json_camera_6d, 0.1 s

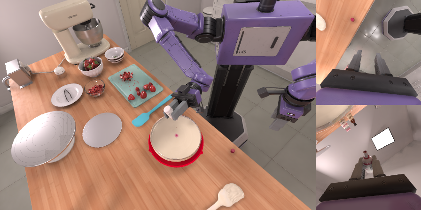R 45 32 559, -62 61 -49, 69 15 -70, 25. L 415 59 579, 10 62 78, 47 -72 51, 40. Camera 1593, -10 -62 -78
{"right": {"position": [0.045, 0.032, 0.559], "rotation": [0.358, 0.779, 0.515, 0.695, 0.146, -0.704], "gripper": 0.025}, "left": {"position": [0.415, 0.059, 0.579], "rotation": [-0.875, -0.316, 0.367, 0.473, -0.719, 0.509], "gripper": 0.040}}

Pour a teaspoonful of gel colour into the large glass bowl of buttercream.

{"right": {"position": [0.048, 0.031, 0.557], "rotation": [0.295, 0.780, 0.551, 0.724, 0.194, -0.662], "gripper": 0.018}, "left": {"position": [0.416, 0.059, 0.579], "rotation": [-0.875, -0.316, 0.367, 0.473, -0.719, 0.509], "gripper": 0.040}}
